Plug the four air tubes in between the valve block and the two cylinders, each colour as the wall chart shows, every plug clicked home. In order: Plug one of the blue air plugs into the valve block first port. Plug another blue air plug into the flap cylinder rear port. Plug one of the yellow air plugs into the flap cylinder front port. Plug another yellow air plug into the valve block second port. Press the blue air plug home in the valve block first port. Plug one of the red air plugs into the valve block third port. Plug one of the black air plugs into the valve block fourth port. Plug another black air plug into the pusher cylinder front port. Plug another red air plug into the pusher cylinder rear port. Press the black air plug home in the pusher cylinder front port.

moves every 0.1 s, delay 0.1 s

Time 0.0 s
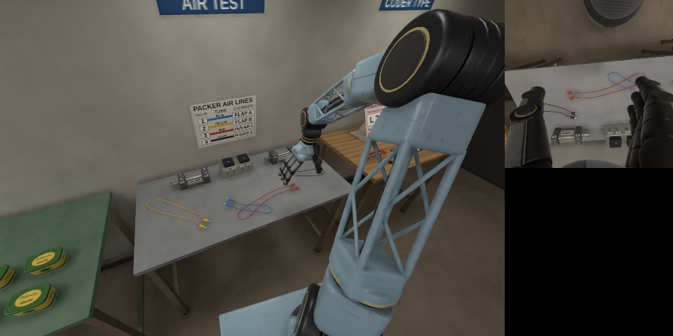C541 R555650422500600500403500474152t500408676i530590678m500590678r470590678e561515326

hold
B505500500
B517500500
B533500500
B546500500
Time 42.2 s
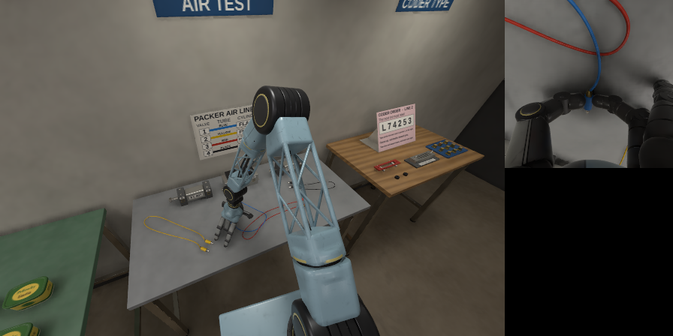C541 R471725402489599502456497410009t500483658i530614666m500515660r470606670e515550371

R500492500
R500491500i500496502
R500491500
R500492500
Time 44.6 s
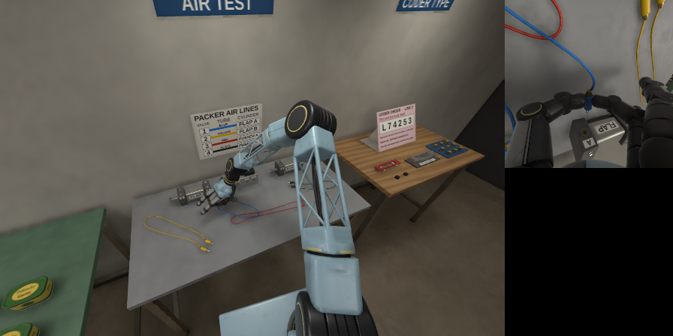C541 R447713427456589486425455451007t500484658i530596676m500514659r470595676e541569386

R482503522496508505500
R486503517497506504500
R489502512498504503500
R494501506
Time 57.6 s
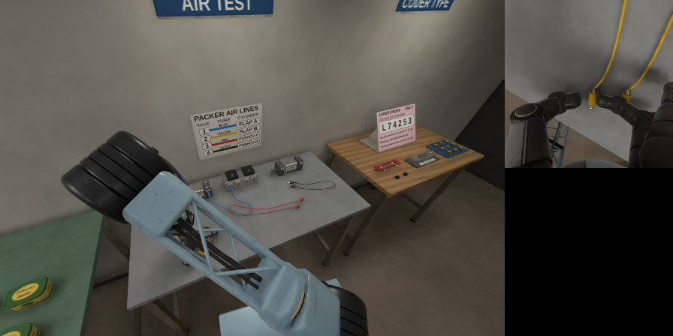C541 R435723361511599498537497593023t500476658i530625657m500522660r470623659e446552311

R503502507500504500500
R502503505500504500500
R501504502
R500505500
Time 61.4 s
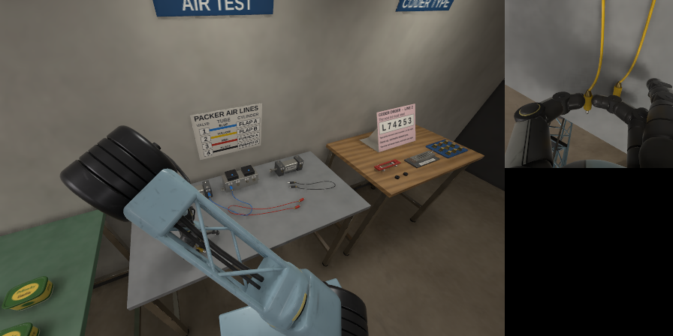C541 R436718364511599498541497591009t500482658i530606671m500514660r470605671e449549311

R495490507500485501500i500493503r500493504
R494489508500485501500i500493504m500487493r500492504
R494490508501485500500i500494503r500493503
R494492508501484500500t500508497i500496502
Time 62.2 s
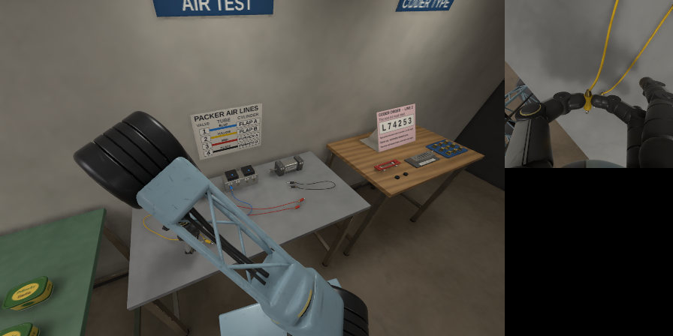C541 R431711370509600503498497600007t500483658i530596675m500513660r470595675e454544313

R492496511500485501500
R492497512500485500500i500498501m500487492
R493498512501484500500
R492498511501484501500
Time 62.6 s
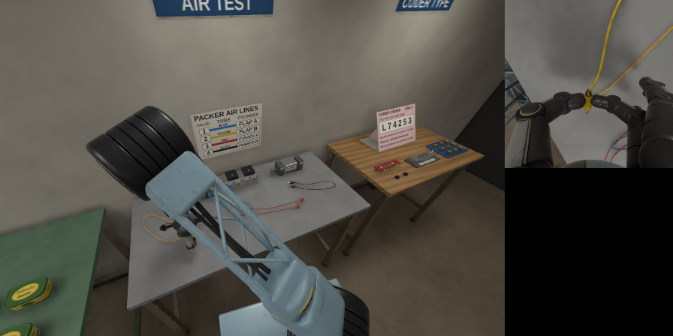C541 R428710375507600505475496597007t500483658i530596676m500513660r470595676e456544317

R493497512500485501500
R493497513500485501500
R492497513501484501500
R493498513501484501500
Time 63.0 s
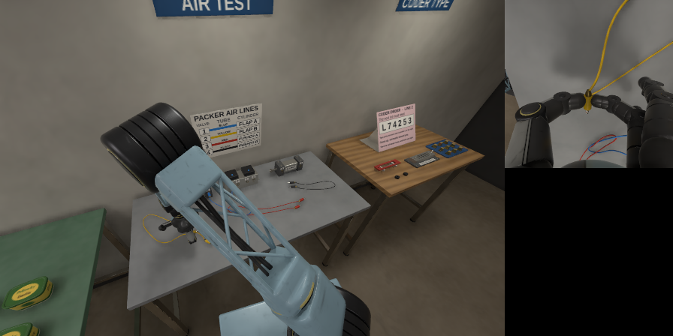C541 R425709380505600508453496588007t500483658i530594676m500513660r470595676e458544322

R493498512500484501500
R493499513500484501500
R493499514501484501500
R493499513501485501500
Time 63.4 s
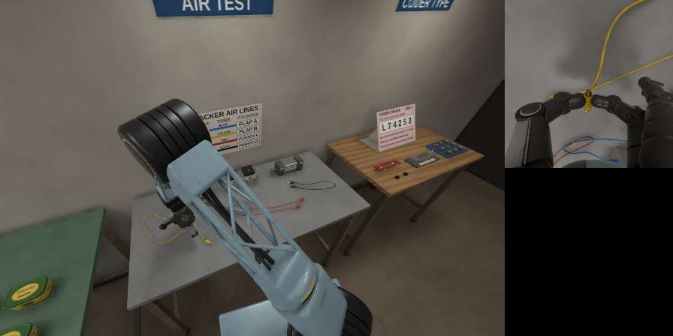C541 R421708386502600509433494574007t500483658i530594676m500513660r470595676e461545327

R493499514500485501500
R493500514500484501500
R493500514500484501500
R493500513501485501500
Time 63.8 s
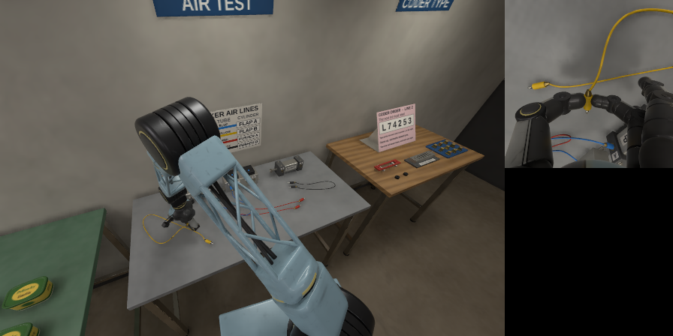C541 R418708392499600510418493557007t500483658i530594676m500513660r470595676e465546334

R494501512501485501500
R493501512500484501500
R494501514500484501500
R495503513501484501500
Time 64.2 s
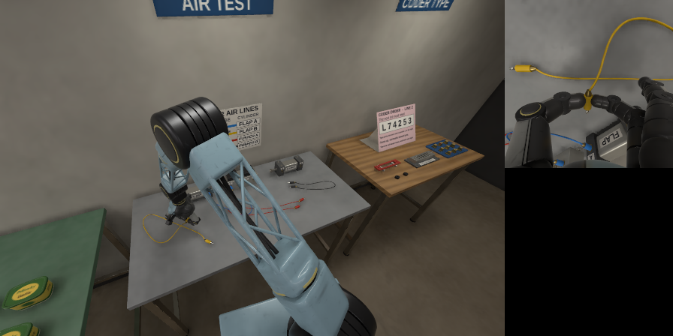C541 R415708397496599510407492536007t500483658i530594676m500513660r470595676e468548340

R495503512501484501500
R495503512500484501500
R494503514500485501500
R494505514500485501500
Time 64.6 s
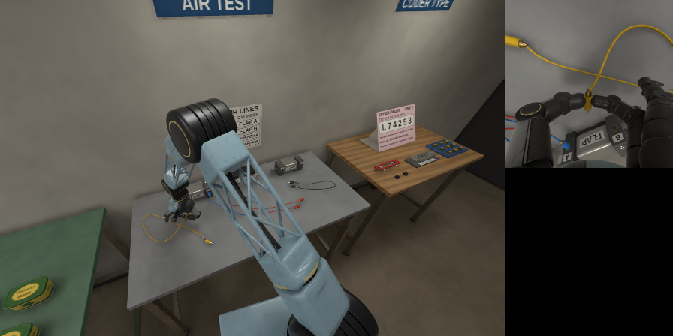C541 R413710403492599509401491513007t500483658i530594676m500513660r470595676e472551348

R493505515501484501500
R494504517501484501500
R493504517500484501500
R492505519500485501500e506515518
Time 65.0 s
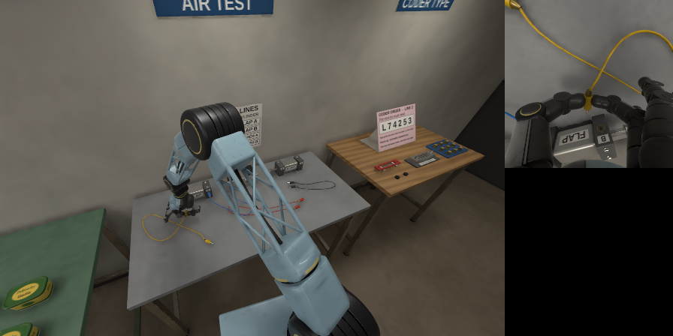C541 R410712409490599507401491489007t500483658i530594676m500513660r470595676e475556355

R491505521501486501500
R490505520501487501500
R491504521500490501500
R492504518500493501500
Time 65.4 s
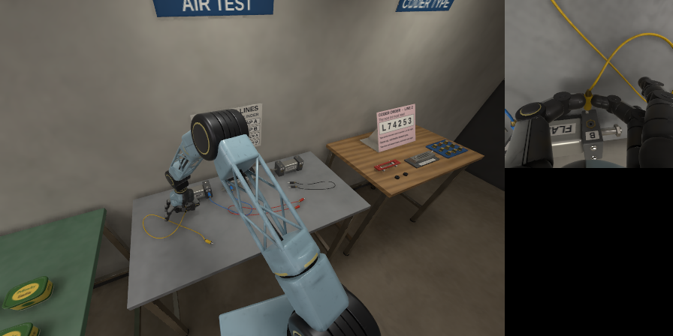C541 R406714418488599505406490468007t500483658i530594676m500513660r470595676e478563363

R494503514501495501500
R496501506
hold
R501500500500500500500
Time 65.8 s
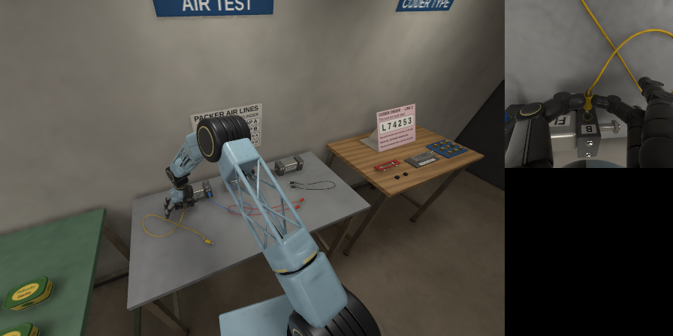C541 R403715423487599505409490461007t500483658i530594676m500513660r470595676e478568367

hold
hold
R499500501
R497500502
R497501503499500499500
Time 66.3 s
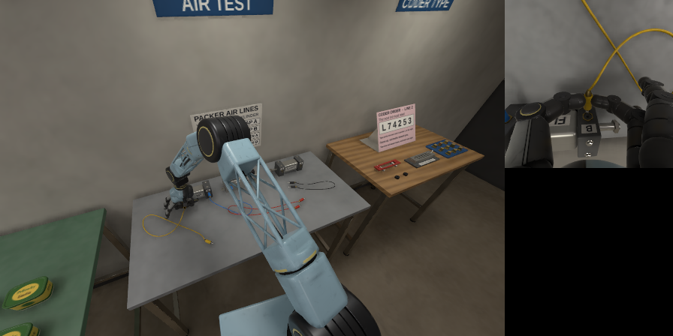C541 R403715424487599505409490460007t500483658i530594676m500513660r470595676e478568367

R497501504
R498500504
R498499503
R499499503
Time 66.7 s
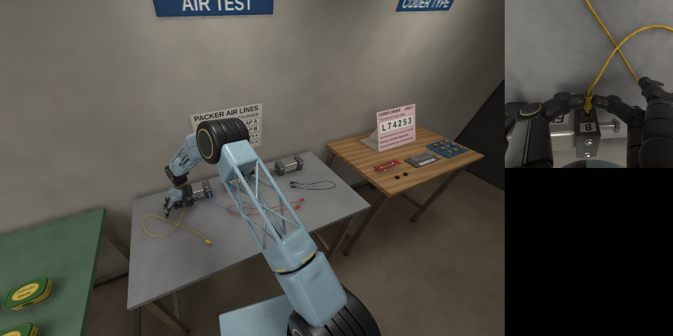C541 R402716425488599504409490461007t500483658i530594676m500513660r470595676e478570368

R499500504
R499500504
R499500503
R499500503
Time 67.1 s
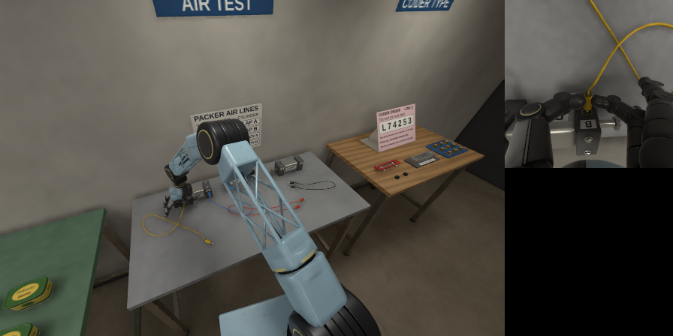C541 R401716427488599504409490461007t500483658i530594676m500513660r470595676e477571368

R499500503
R498500504
R498500504
hold
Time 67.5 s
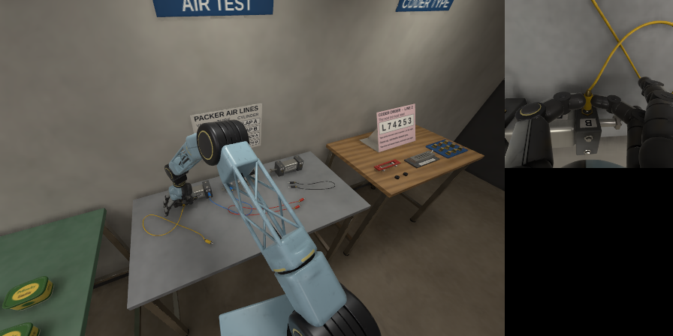C541 R400716428488599504409490461007t500483658i530594676m500513659r470595676e477572369

hold
hold
R499498502t500509495i500501500m500484491
Rt500513492m500479486r500501500
R499498502m500478485
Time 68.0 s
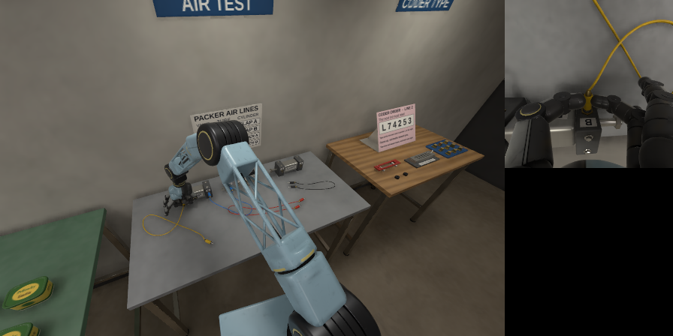C541 R400716428488599504409490461007t500483658i530595676m500513659r470595676e477573369

R499498503t500514492m500477485r500500501
R499498504i500499500r500499501
R499499505
R498499506
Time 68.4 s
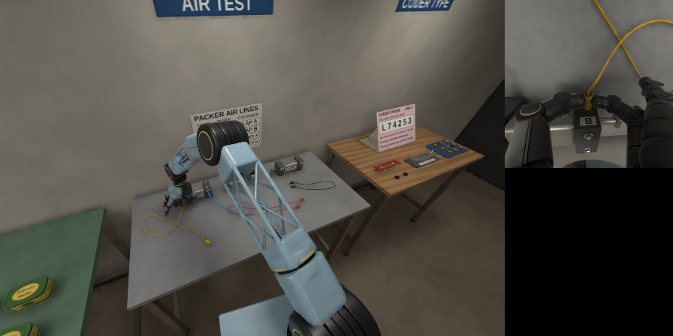C541 R400715429488599503409490461006t500483657i530595676m500513659r470596676e477573369

R498498507
R498498507
R497498507
R497498508
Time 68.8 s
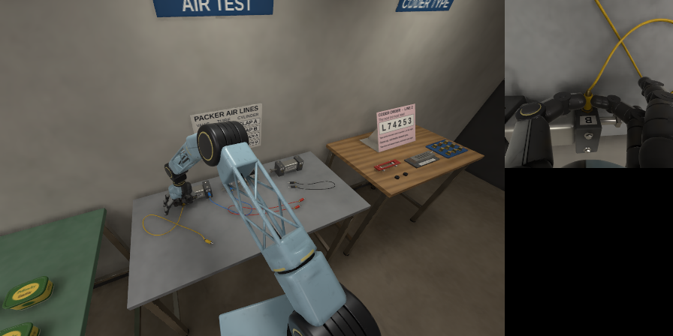C540 R400716429488599503409490461006t500483657i530594676m500513659r470595676e477574370

hold
Rm500478486r500499500
R498498506
hold
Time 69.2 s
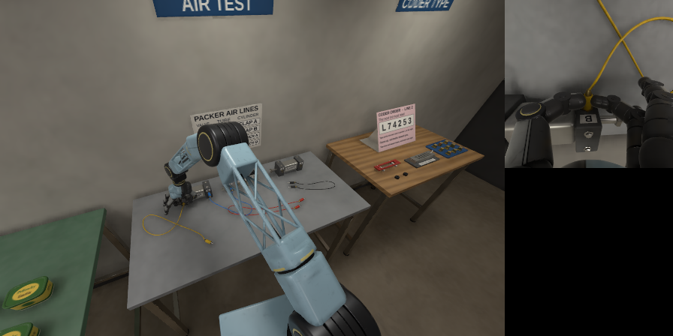C541 R399716430488599504409490461006t500483658i530594676m500512659r470595676e477574370

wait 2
R499498504
R500498502
R501498501
R501498500
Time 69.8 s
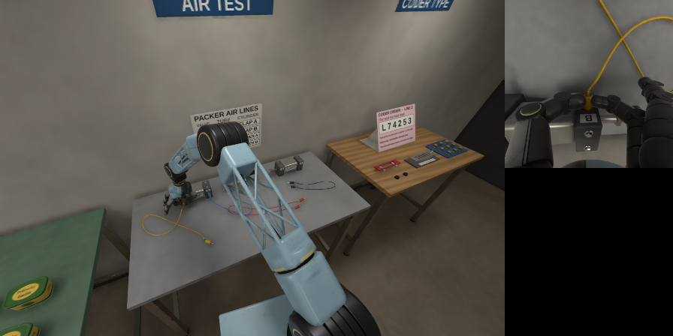C541 R399716430488599504409490461006t500483658i530594676m500513660r470594676e477574370

R501498499
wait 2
R500499500t500507496m500488493
R500499501t500499500m500499500
Rm500501500
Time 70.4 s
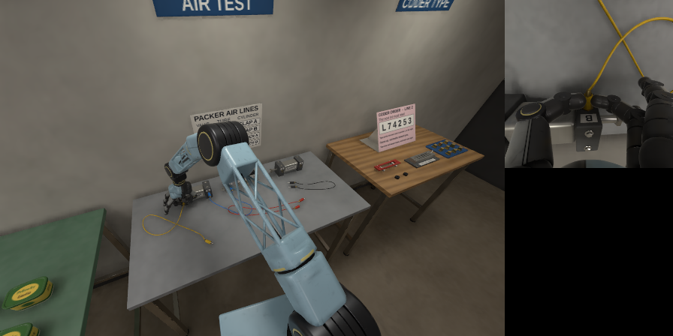C541 R400715430488599504409490461006t500483658i530594676m500513660r470594676e477574369

hold
Rt500499499m500500499
Rm500501500
Rt500495500i500502499m500505500r500502499
Rt500492500i500515492m500509499r500515492
Rt500495500i500520489m500506499r500517491
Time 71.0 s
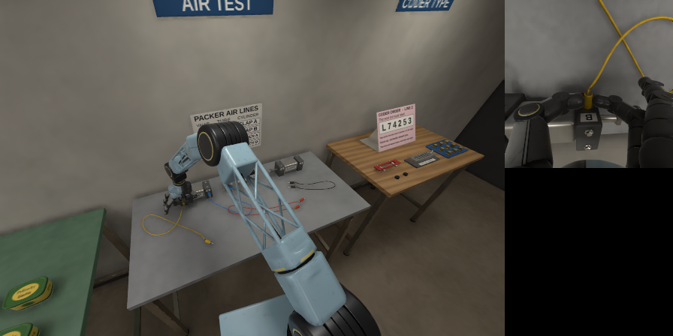C541 R399715430488599504409490461013t500480658i530595676m500516660r470595676e477574370

Rt500498500i500520488m500503500r500516490
Ri500514490r500515489
Ri500510492r500513491
R501498499
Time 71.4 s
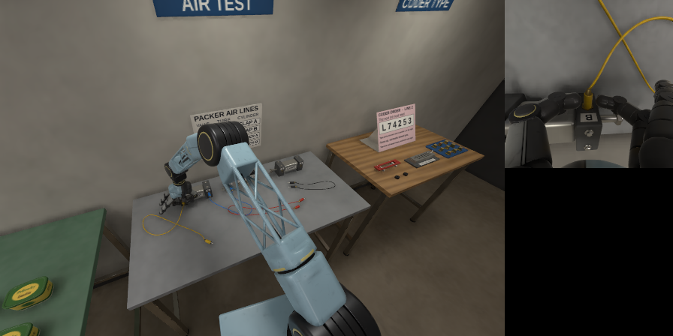C541 R399715430488599504409490461024t500475657i530618663m500522660r470615665e477574370

R503493496i500504497r500505496
R505487492i500502498
R507479485500506500500
R509475478500512500500i500501499
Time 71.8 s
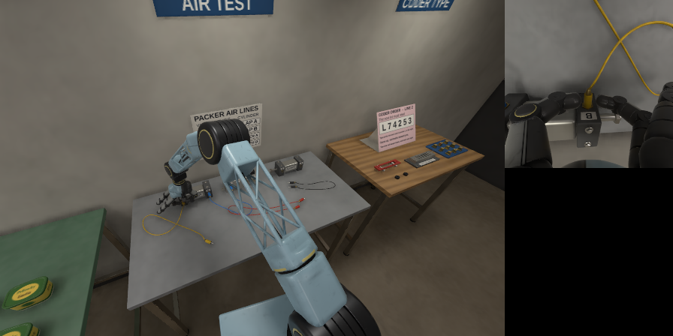C541 R401713428487599504409490461024t500475658i530624657m500522660r470624657e478571368

R509476475499516499500i500504496
R509482475499517499500
R509491479499518499500
R509497481499519499500
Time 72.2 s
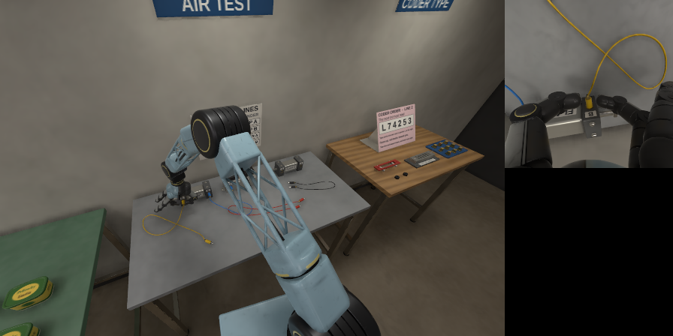C541 R404703419489599506402490481024t500475658i530622659m500522660r470624657e478558359

R510500484499519499500i500503498
R511501486499518498500
R510500487500518498500
R511500487500518499500
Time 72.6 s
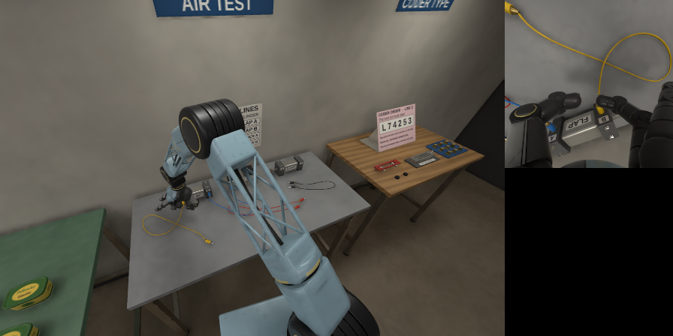C541 R409703412492599508401491509024t500475658i530624658m500522660r470624657e475552351

R512500488499519499500
R513500490499519499500
R512501490500518499500
R512501489500518499500
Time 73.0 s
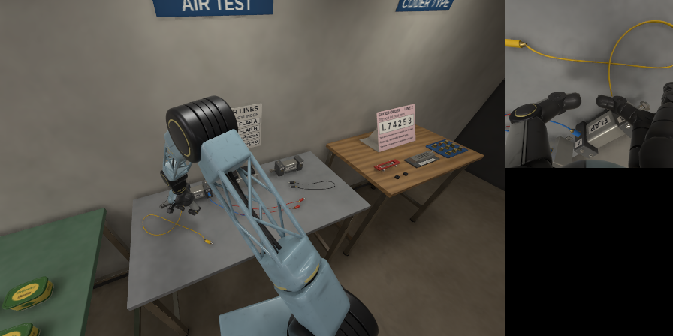C541 R414703407495599509407492536024t500475658i530625657m500522660r470624657e471549344

R512501489499518499500
R513501490499518498500
R513501489499518498500
R512501488500519499500
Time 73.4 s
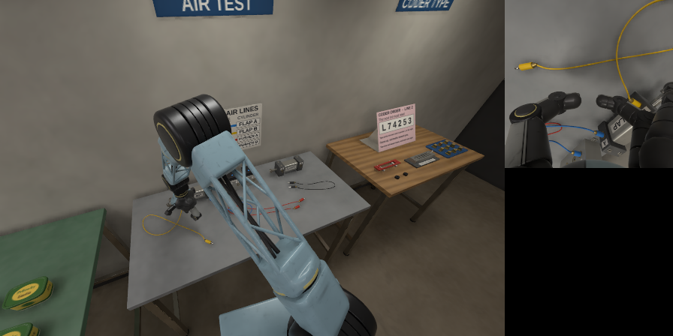C541 R419703402499600509420494560024t500475658i530625657m500522660r470624657e468546339

R513501488500519499500
R513502488500518499500
R514502487499518499500
R514502486499518499500
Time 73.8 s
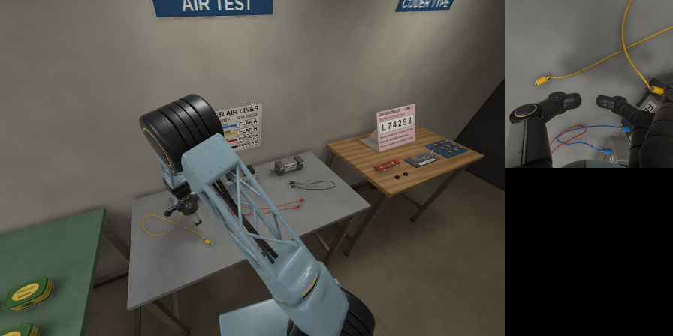C541 R425704397503600509440495580024t500475658i530625657m500522660r470624657e466545333

R516502486500518499500
R516503485500518499500
R517504485499519499500
R517506486499519499500
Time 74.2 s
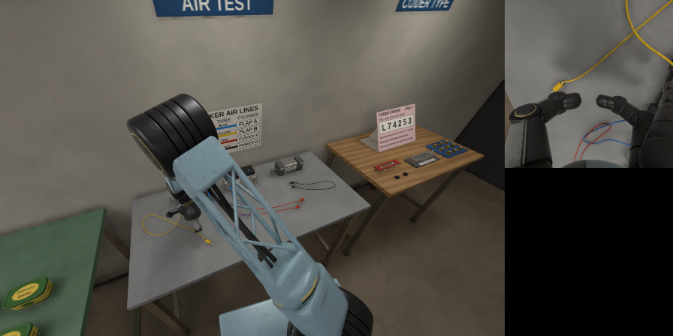C541 R431705391505600507464495593024t500475658i530625657m500522660r470624657e464543328

R515507487499518499500
R514508486499518499500e490503489
R513509487500518499500
R512510488500518498500
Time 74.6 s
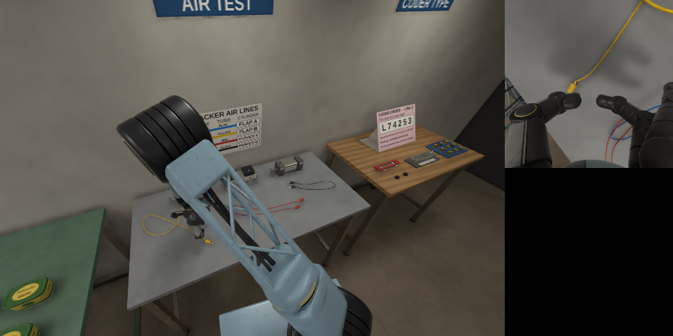C541 R438708385508600504491497600024t500475658i530625657m500522660r470624657e461543324

R510510490499519498500
R507512490499518499500
R504514493500516500500
R502516494500513500500
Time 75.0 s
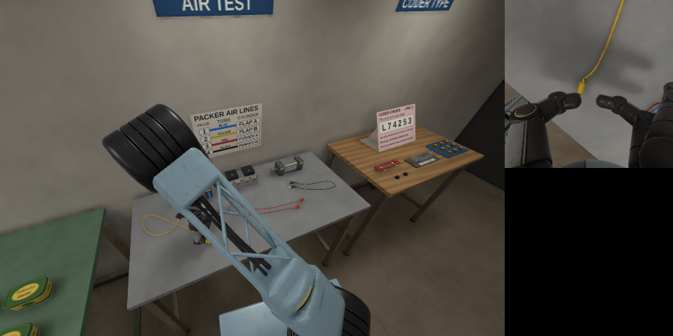C541 R442713380510599500519498598024t500475658i530625657m500522660r470624657e457546322

R501516496500510499500
R501514497500507499500
R500508498500504500500
hold
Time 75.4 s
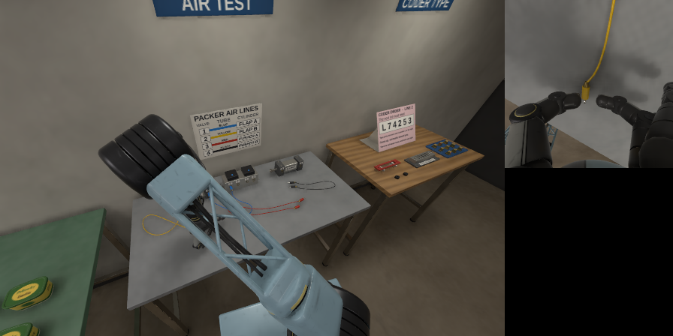C541 R443719378511599499534497594024t500475658i530625657m500522660r470624657e453551323

hold
hold
R500504500
R499507499499501499500
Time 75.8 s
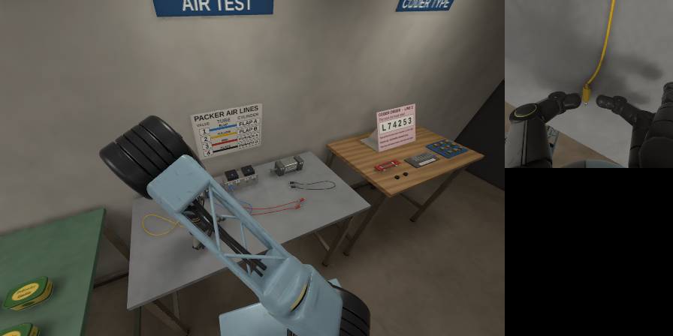C541 R443720378511599499536497593024t500475658i530625657m500522660r470624657e453551323

R499509499499502499500
R499508499500502499500
R500508500
R500508500
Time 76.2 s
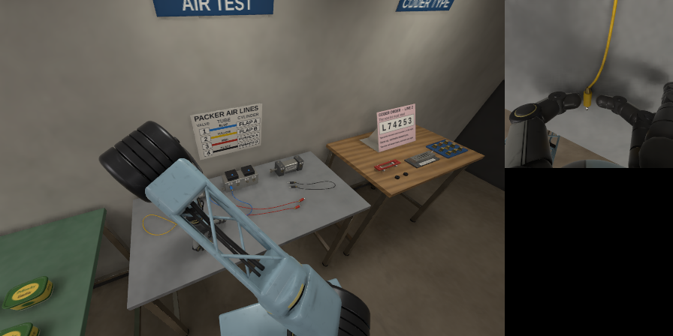C541 R442724378512599498538497592024t500475658i530625657m500522660r470624657e451554324

hold
hold
hold
hold
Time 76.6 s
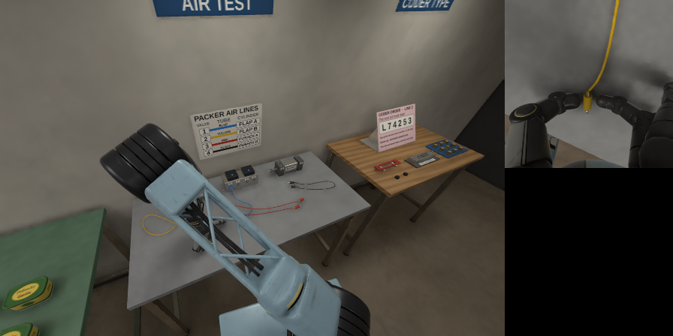C541 R442725378512599498538497593024t500475658i530625657m500522660r470624657e450556325

Rt500502500m500498500
Rt500505500m500495500
hold
Rt500504500m500495500
Rt500503500m500495500
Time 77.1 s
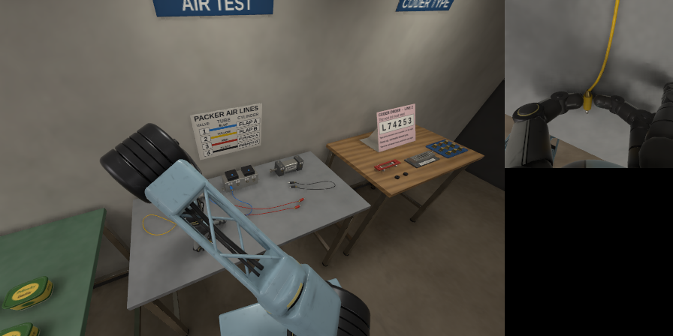C541 R442725378512599498538497592015t500479658i530625657m500518660r470624657e450556325

Rt500503500m500495500
Rt500503500m500495500
Rt500500499i500499501m500498499r500499501
Rt500501498i500493506m500497497r500493506
hold
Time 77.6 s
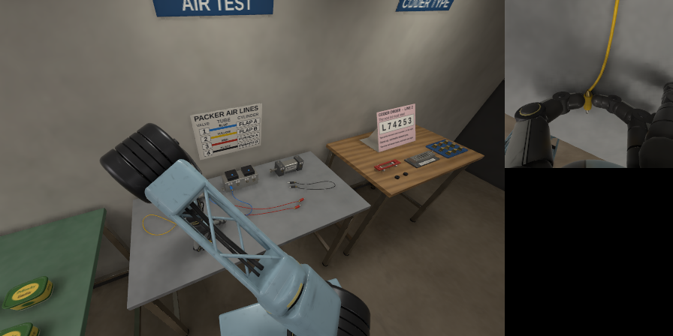C541 R442725378512599498538497592010t500481658i530624657m500514661r470624657e450556325

Rt500503499i500492506m500496498r500492506
Ri500492506r500492506
Ri500492506m500496499r500492506
Ri500492505r500493505
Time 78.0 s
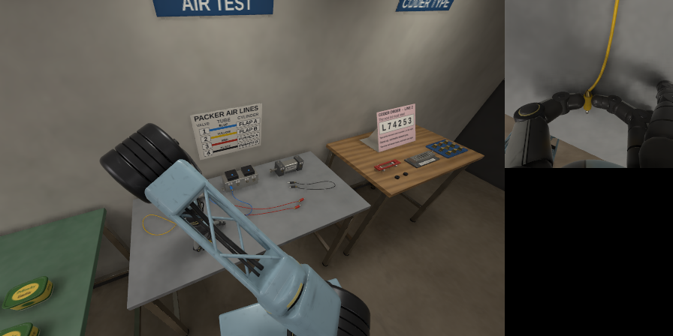C541 R442725378512599498538497592009t500481657i530617663m500514660r470615665e450556325

R500499500i500492505
R500497500i500492505
R500495500
R500494500
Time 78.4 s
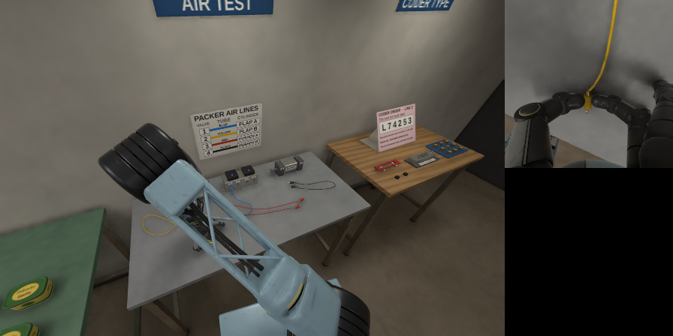C541 R442724378512599499538497592009t500481658i530612666m500514660r470608669e450555324

Ri500496503r500498501
hold
hold
R501497500t500506497i500501500m500491495r500501499
